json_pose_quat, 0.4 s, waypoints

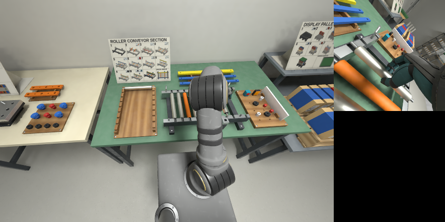R 460 -213 896, -1 0 -100, 0 -100 0, 20, tips 13 23 104, 19 56 105, 6 56 105. Base. Camera 12 153 1466, 57 -4 -82, -7 -100 0
{"arm": {"position": [0.460, -0.213, 0.896], "rotation": [0.001, -1.000, 0.001, 0.004], "gripper": 0.020, "thumb": [0.013, 0.023, 0.104], "index": [0.019, 0.056, 0.105], "middle": [0.006, 0.056, 0.105]}, "base": [0.000, 0.000, 0.000]}

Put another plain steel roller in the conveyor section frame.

{"arm": {"position": [0.460, -0.213, 0.888], "rotation": [0.000, -1.000, 0.001, -0.005], "gripper": 0.005, "thumb": [0.014, 0.037, 0.101], "index": [0.019, 0.051, 0.104], "middle": [0.005, 0.048, 0.102]}}
